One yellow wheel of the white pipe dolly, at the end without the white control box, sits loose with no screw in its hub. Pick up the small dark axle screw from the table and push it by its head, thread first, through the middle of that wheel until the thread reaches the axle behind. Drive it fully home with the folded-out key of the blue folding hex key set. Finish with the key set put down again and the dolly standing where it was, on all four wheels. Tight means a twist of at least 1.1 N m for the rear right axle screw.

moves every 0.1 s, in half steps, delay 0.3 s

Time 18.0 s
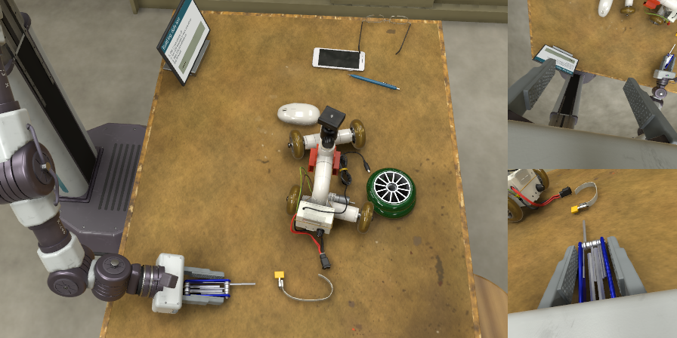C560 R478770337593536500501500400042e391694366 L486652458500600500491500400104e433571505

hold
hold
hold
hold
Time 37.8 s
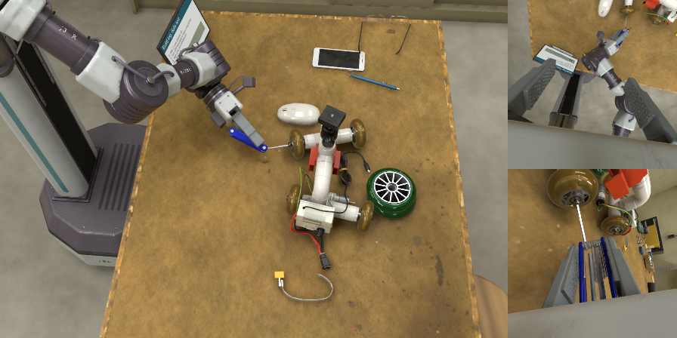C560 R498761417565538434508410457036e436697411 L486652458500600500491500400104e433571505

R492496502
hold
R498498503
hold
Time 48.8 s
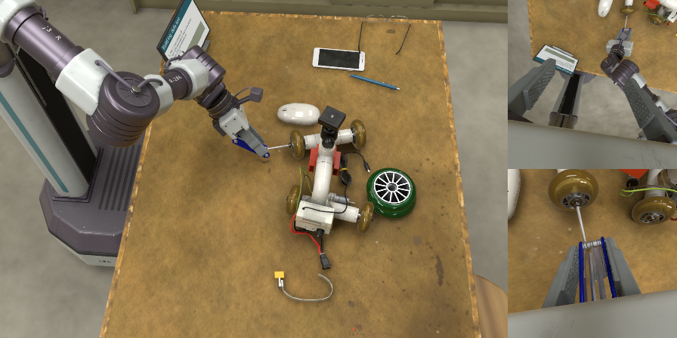C560 R499762417558578475515459410036e438672382 L486652458500600500491500400104e432571505

R501500503559500509500
R499500502559500509500
R499500502556500509500
R499502502556500509500
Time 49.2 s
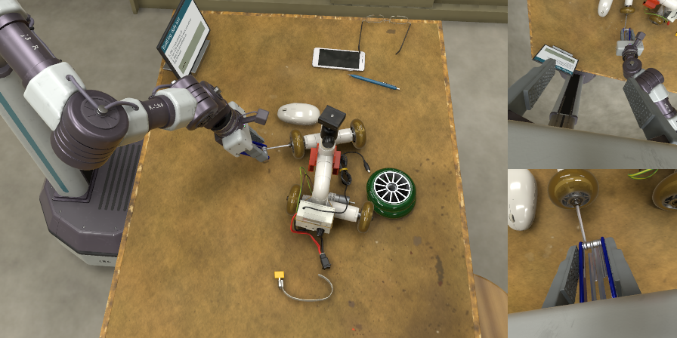C560 R499763417552585508517499402036e428667369 L486652458500600500491500400104e432571505

R498502503558500511500
R498502503558502511500
R498502503556502509500
R497500505554500510500
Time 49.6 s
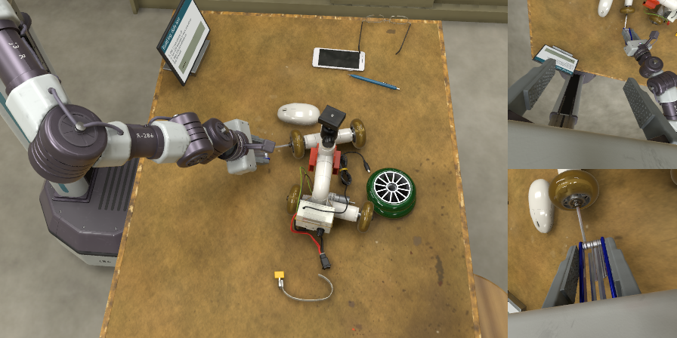C560 R499763417546578542516539409036e421669364 L486652458500600500491500400104e432571505

R497500505548500508500
R497498505536500508500
R495498504524502504500
R493498503
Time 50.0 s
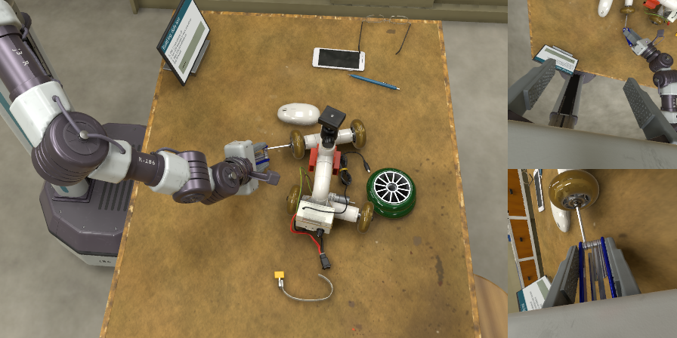C560 R499764417541558570512572432036e419678368 L486652458500600500491500400104e432571505

R487498501
R486496500496500499500
R487496498491500499500
R490496500481498496500
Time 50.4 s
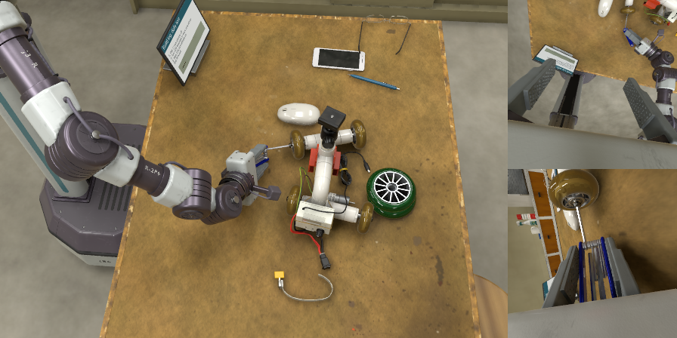C560 R498764418540546580509584447036e420684373 L486652458500600500491500400104e432571505

R493496500467498495500
R494494501444500491500
R496492499422500486500
R496490499409500484500
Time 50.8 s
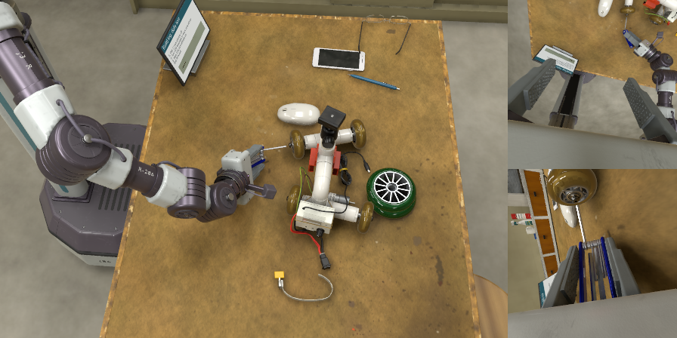C560 R496765417540550576510581442036e418682369 L486652458500600500491500400104e432571505

R497490498405500484500
R498490499403500482500e561482534
R497492501402500484500
R497492501399500485500
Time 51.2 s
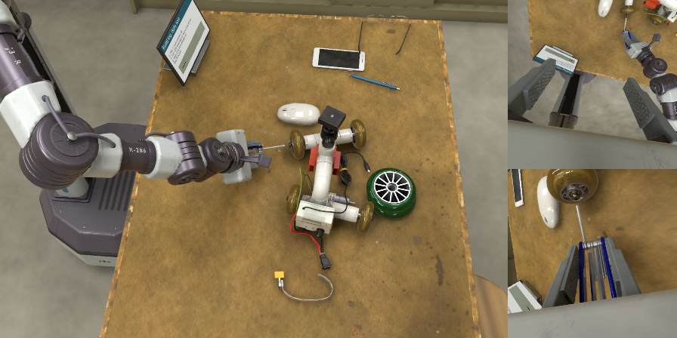C560 R496764417546577545515543411036e418670362 L486652458500600500491500400104e432571506

R501490503396500482500e580580632
R505486506396500478500e538632654
R501488513403500480500e497648653
R494494513415502483500e485614632
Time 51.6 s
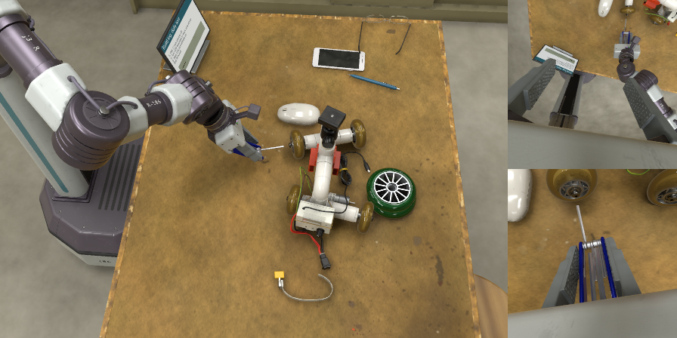C560 R495763416555583489517476405036e432670373 L486652458500600500491500400104e432571505

R490498508436502488500e494562598
R494498505457502492500e505526567
Re506508533
hold
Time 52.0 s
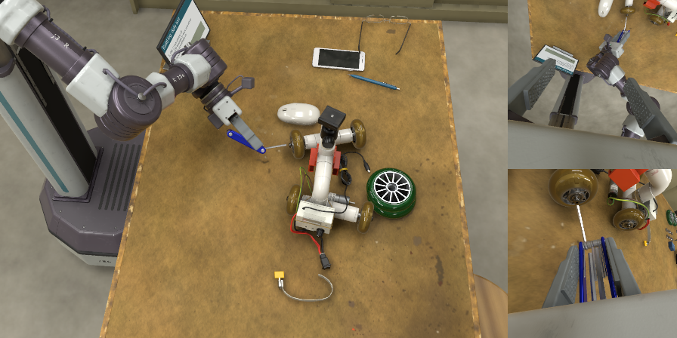C560 R496760417564551443511420441036e434694400 L486652458500600500491500400104e432571505

R496498502500500500500
R496498502
hold
R499498502
